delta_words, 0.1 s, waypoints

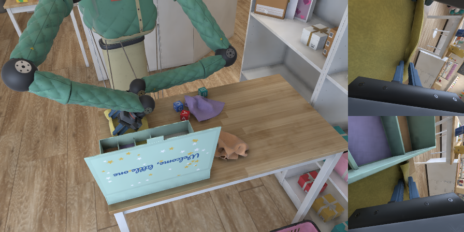R -312 938 891, -72 67 -20, -64 -74 -18, 14. L -355 939 1019, -72 67 -20, -65 -74 -18, 13. Base. Camera 962, -3 68 73, 100 4 0

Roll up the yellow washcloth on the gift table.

R right 4 down 1 away 1 tipaway 0 open 1 L right 4 down 2 away 2 tipaway 0 open 1 B500500499
